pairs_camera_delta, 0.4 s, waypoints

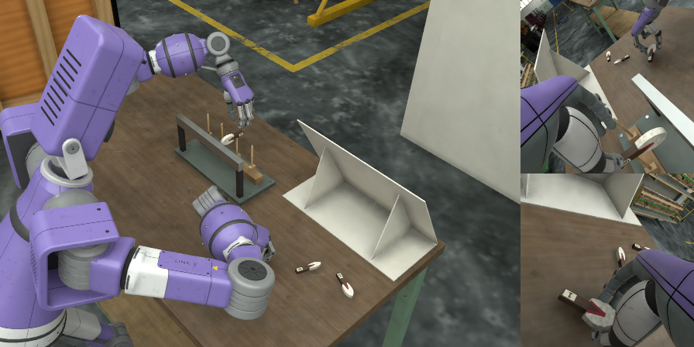R -17 212 1465, -4 74 68, 100 6 -1, 28, tips 15 26 124, 23 69 125, 6 69 125, -10 42 57. L -65 -156 1643, 2 77 64, -61 -50 61, 31, tips 15 -24 125, 24 -70 125, 6 -70 125, -10 -40 66. Base. Camera 1173, 2 -75 -67

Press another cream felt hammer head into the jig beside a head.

R: position x=-1 y=-42 z=-31 rotation rx=+4.3 ry=-3.2 rz=+10.0 grip=-15 thumb thumb_x=+1 thumb_y=+13 thumb_z=-3 index index_x=-1 index_y=-8 index_z=-2 middle middle_x=+0 middle_y=-6 middle_z=-2 ring ring_x=+0 ring_y=+1 ring_z=-1 | L: position x=+0 y=+0 z=+0 grip=-1 thumb thumb_x=+0 thumb_y=+0 thumb_z=+0 index index_x=+0 index_y=+0 index_z=+0 middle middle_x=+0 middle_y=+0 middle_z=+0 ring ring_x=+0 ring_y=+0 ring_z=-1 | base forward=+0 left=+0 turn_left=+0.0
